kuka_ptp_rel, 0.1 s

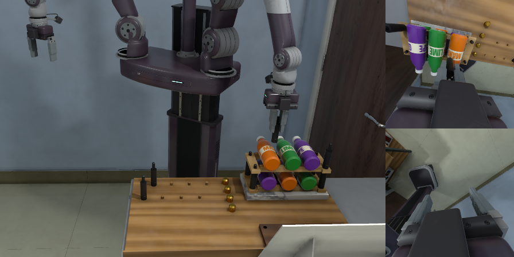R joints 65 19 8 112 0 41 -65, 213 -512 317, 0 0 -100, 0 -100 0, 94. L joints 64 6 39 111 1 24 -33, 191 454 235, 0 0 -100, 52 -86 0, 19. Torso joints 881. Base. Camera 1273 692 752, -80 -40 -44, -46 89 4

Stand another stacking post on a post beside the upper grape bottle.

L: PTP_REL {A1 3.74, A2 1.31, A3 -1.15, A4 -2.04, A5 0.11, A6 1.84, A7 -3.86}
L: GRIP(0.0)
